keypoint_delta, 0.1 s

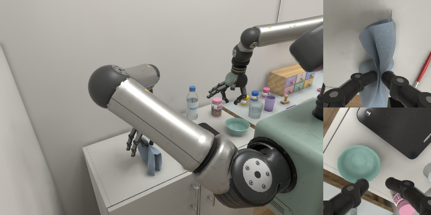R 292 516 961, -7 99 12, -93 -10 34, 21, tips 0 -20 145, 23 102 129, 0 19 146, -23 102 129. L -88 595 773, 1 100 0, 86 -1 51, 3, tips 0 15 145, 23 -78 145, 0 -6 146, -23 -78 145. Camera 1510, -3 49 87, 100 5 0

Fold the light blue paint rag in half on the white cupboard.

R500500500496499501505500498t500500500i500500500m500499500r500500500 L479515487496500498503500503t500492497i500500500m500513494r500500500
